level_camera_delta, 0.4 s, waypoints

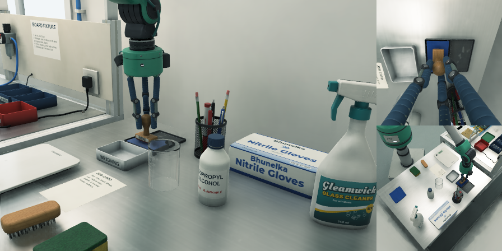R -103 312 909, 4 100 6, -8 -5 100, 29. Camera 385, 1 33 94, 100 -3 0

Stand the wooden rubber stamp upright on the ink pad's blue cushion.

R500508500500500500483
